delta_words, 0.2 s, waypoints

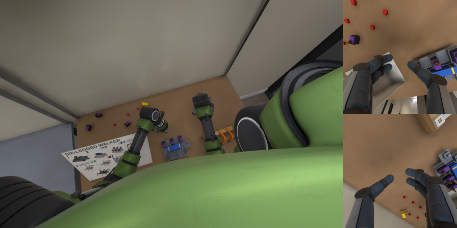R 163 834 372, -2 100 -4, -28 -4 -96, 25, tips 0 -22 146, 12 21 147, -12 21 147. L -89 857 243, -22 97 5, 93 22 -29, 31, tips 0 25 145, 12 -24 147, -12 -24 147. Base. Camera 1006, 0 93 38, 100 0 0

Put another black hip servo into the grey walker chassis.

R right 0 open 1t500500499i500500500m500500500 L left 72 down 2 away 36 cw 18 tipleft 5 close 1t500500500i500500500m500500500 B500500500
